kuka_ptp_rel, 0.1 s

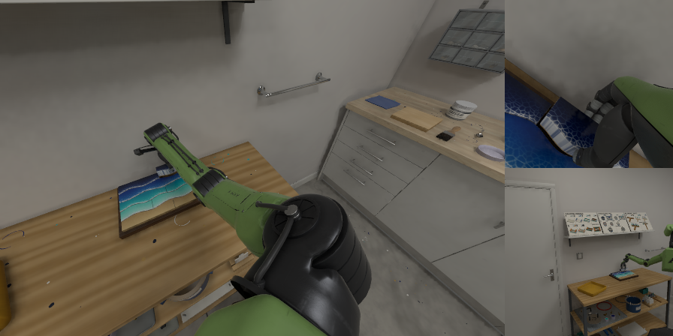R joints 53 14 53 -78 15, 703 -323 919, -12 3 -99, 90 -41 -12, 43, tips 15 18 124, 23 76 125, 6 75 125, -10 43 56. Torso joints 705. Base. Head -57 46. Camera 94 -68 1462, 38 -59 -72, -84 -54 0

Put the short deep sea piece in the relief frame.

PTP_REL {A1 0.14, A2 -0.04, A3 -0.44, A4 0.31, A5 -0.01}
GRIP(28.4)
